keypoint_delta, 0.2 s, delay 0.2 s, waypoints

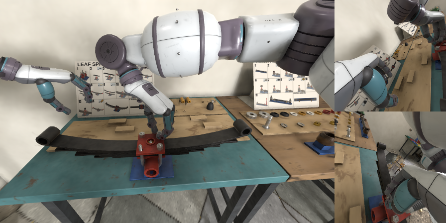R -26 271 326, 0 100 0, 81 0 -58, 8, tips 21 40 153, 34 69 155, 9 67 153. L -335 223 426, 19 97 18, -69 26 -68, 57, tips 21 -19 153, 30 -97 155, 6 -96 155. Base. Head -4 31. Camera 392, 0 52 86, 100 0 0

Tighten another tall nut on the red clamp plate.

R501500500513500503484501498t501512497i498492497m499495498 L500499500504500503497502496t500500500i500499500m500500500 B500500500
